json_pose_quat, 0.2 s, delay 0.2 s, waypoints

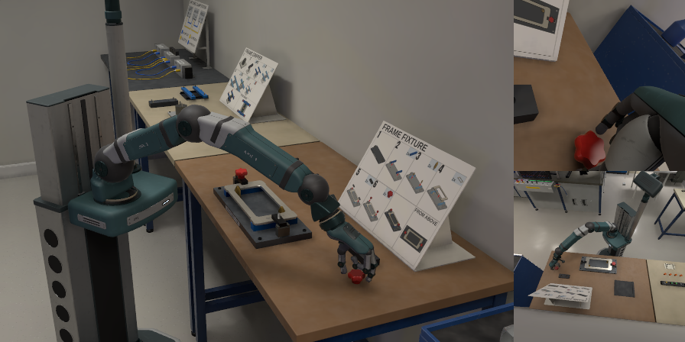R 810 42 27, 0 5 -100, 100 -4 0, 32, tips 15 14 124, 15 80 125, 6 44 74. Base. Camera 1259 -1150 807, -49 79 -38, 85 52 0
{"arm": {"position": [0.810, 0.042, 0.027], "rotation": [0.019, -0.721, -0.693, -0.019], "gripper": 0.032, "thumb": [0.015, 0.014, 0.124], "index": [0.015, 0.080, 0.125], "middle": [0.006, 0.044, 0.074]}, "base": [0.000, 0.000, 0.000]}

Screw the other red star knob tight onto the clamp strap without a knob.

{"arm": {"position": [0.810, 0.042, 0.026], "rotation": [0.020, -0.721, -0.692, -0.020], "gripper": 0.026, "thumb": [0.015, 0.019, 0.124], "index": [0.015, 0.075, 0.125], "middle": [0.006, 0.044, 0.073]}}
